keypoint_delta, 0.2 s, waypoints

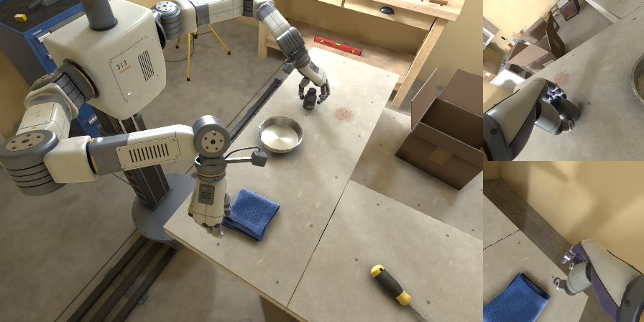R -46 642 294, 17 98 7, -28 11 -95, 22, tips 15 21 124, 15 72 126, 6 44 74, -10 40 66, -21 39 59. L 247 740 826, 0 100 0, -95 0 32, 47, tips 15 -16 125, 21 -78 126, 4 -79 125, -12 -79 122, -28 -79 109. Base. Camera 1853, -1 81 59, 100 1 0

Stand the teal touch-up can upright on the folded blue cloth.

R465478476485504495496500501t500500500i500501500m500500499r500500500l500500500 L499499499505501498496501501t500501500i500505500m500505500r500505500l500506500 B500500500
